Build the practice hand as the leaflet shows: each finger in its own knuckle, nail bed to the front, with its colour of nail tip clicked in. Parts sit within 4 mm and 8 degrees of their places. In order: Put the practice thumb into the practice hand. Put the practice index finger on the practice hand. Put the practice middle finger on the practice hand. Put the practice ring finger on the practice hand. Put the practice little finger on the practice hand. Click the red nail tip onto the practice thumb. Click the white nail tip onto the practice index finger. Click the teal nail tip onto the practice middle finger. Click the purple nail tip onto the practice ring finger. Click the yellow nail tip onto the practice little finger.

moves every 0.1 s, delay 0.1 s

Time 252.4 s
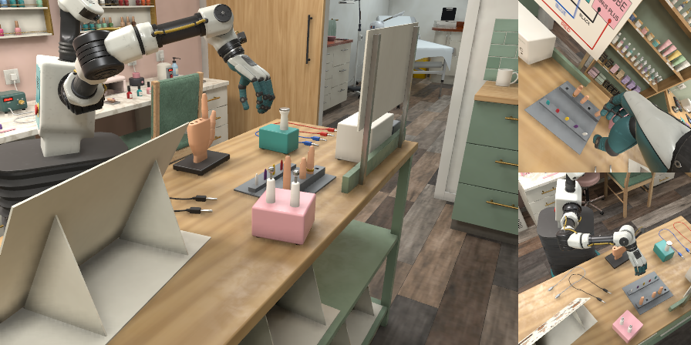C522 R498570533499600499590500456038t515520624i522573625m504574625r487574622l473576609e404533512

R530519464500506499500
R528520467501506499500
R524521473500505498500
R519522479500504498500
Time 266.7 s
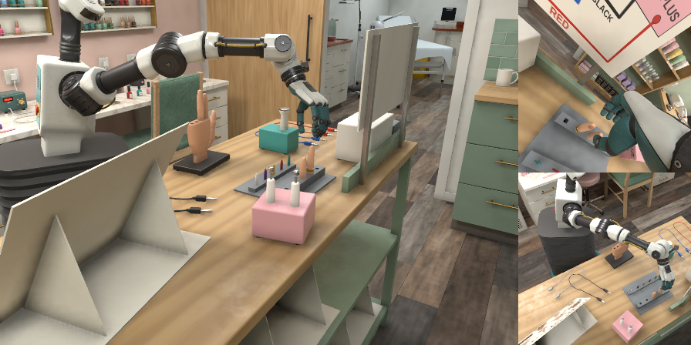C522 R536589540492599489583500444039t515520624i521573625m504574625r487574621l472575609e439538554

R498503501
R498499501500500499500
hold
hold
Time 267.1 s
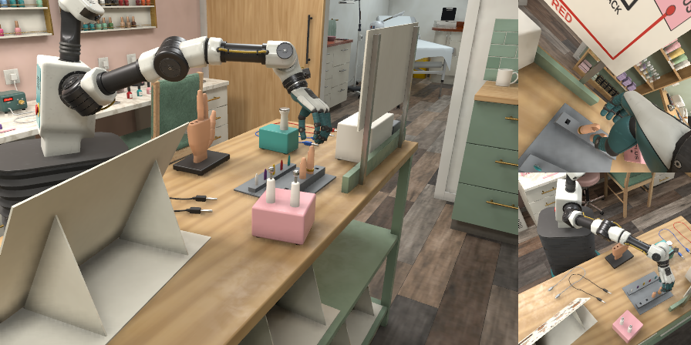C522 R537592540492599488583500444039t515520624i521573625m504574625r487574621l472575609e440540554

hold
hold
R496498500
hold
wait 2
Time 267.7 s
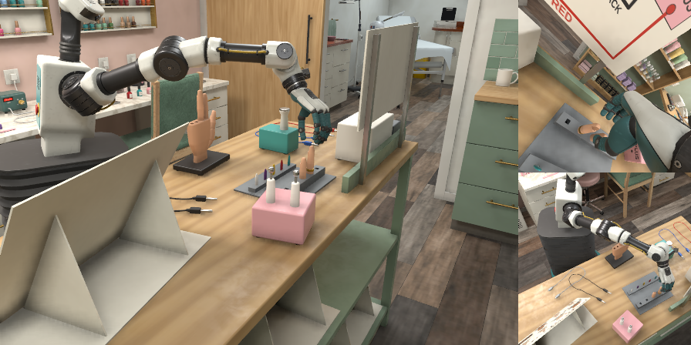C522 R537592540492599488583500444039t515520624i521573625m504574625r487574621l472575609e439540554

R497505500
R496513499
R496520498
R497521499
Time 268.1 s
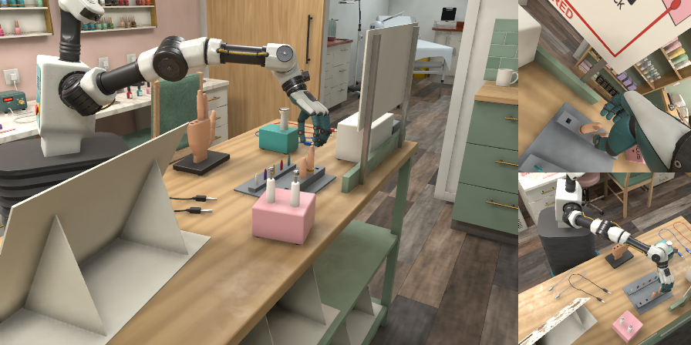C522 R537595539492599488583500444039t515520624i521573625m504574625r487574621l472575609e439540553

R497519499
R497514499
R497507499
hold
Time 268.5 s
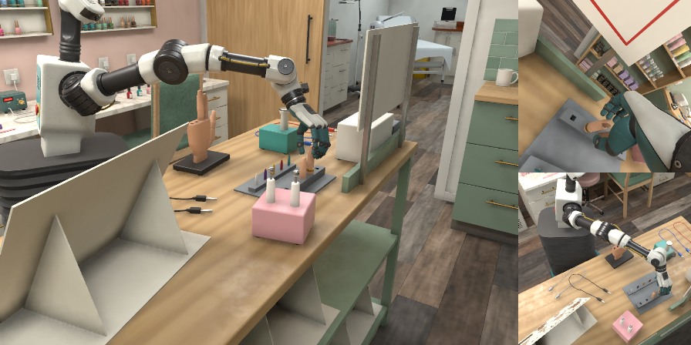C522 R536603539492599488583500444039t515520624i521573625m504574625r487574621l472575609e440542552

hold
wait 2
Rt500505500i500495500m500495500r500496500l500496500
hold
Ri500495500m500495500r500496500l500496500
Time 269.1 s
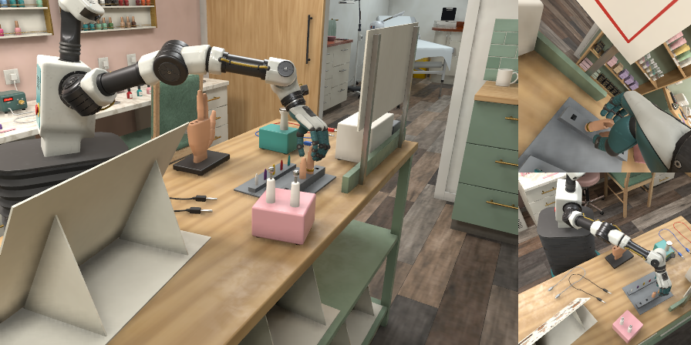C522 R536604538492599488583500444037t515521624i521572625m504573625r487573621l472575610e440542552

Rt500503500i500495500m500495500r500496500l500495500
Rt500503500i500495500m500495500r500496500l500495500
Ri500495500m500495500r500496500l501494500
Rt500503500i500495500m500495500r500496500l501494500
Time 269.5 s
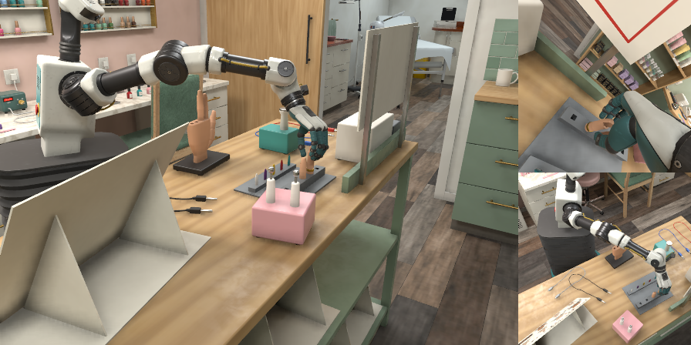C522 R536604538492599488583500444025t515526624i521565625m504566626r487567621l472568610e440542552

Rt499503500i500495500m500495500r500496500l500494500
Rt499503500i500495500m500495500r500496500l500494500
Rt500504500i500494500m500494500r500496500l500494500
Rt500504500i500496500m500494500r500496500l500494500
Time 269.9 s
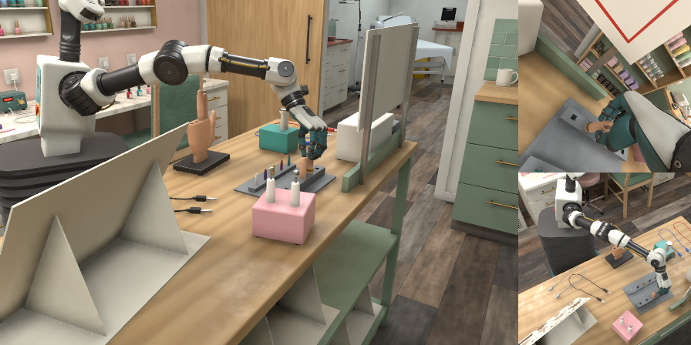C522 R536604538492599488583500444016t515529624i521560626m504559626r487563621l472561610e440542552

Rt500499500i500500499m500494499r500496500l500494500
Rt501506499i500496499m500499499r500491500
Rt501516496i499492497m500498498
Rt501519494i499490497
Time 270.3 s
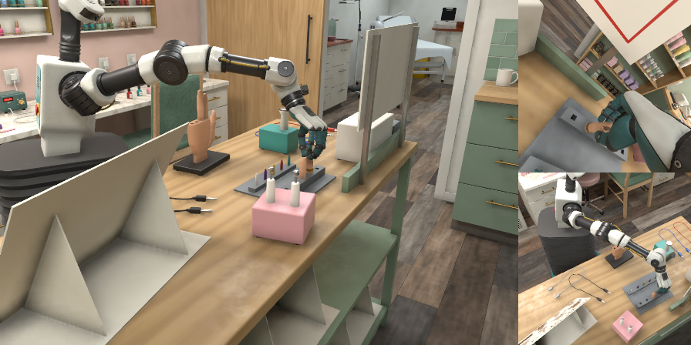C522 R536604538492599488583500444014t515528625i521558625m504555626r487557621l472554610e440542552

Rt501516495m500496498
Rt502516495i499488496m500494497r500498500l500499500
Rm500493497
Rt502516495i499487495
